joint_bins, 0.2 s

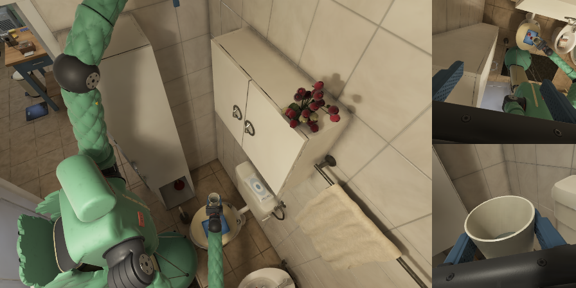R joints 18 39 -66 111 -139 2 -10, 550 57 497, 43 88 -17, 90 -44 0, 69. L joints 167 -6 142 57 14 115 150, 616 424 1606, 0 0 -100, 0 -100 0, 110. Torso joints 945. Camera 352 -458 1990, 23 50 -83, 88 -47 -4

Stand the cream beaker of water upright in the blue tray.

135 131 106 114 131 107 125 138 128 128 128 128 128 128 128 255 128
